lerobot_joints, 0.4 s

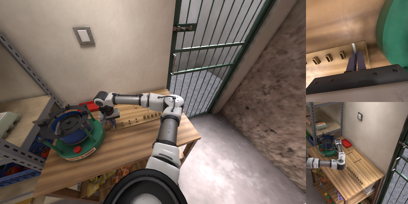R joints 32 87 -92 108 86 -89 -113, 688 180 44, 1 -1 -100, -15 99 -1, 5. Torso joints 619. Base. Camera 252 -13 616, 72 -12 -68, -16 -99 0
{"j1.pos": 31.7, "j2.pos": 86.9, "j3.pos": -92.4, "j4.pos": 107.5, "j5.pos": 85.6, "j6.pos": -88.9, "j7.pos": -112.9, "grip.pos": 5, "t1.pos": 618.9, "forward.pos": 0.0, "left.pos": 0.0, "turn_left.pos": 0.0}

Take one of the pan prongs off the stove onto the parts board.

{"j1.pos": 31.7, "j2.pos": 86.7, "j3.pos": -92.7, "j4.pos": 107.5, "j5.pos": 85.3, "j6.pos": -88.7, "j7.pos": -113.0, "grip.pos": 0, "t1.pos": 618.8, "forward.pos": 0.0, "left.pos": 0.0, "turn_left.pos": 0.0}
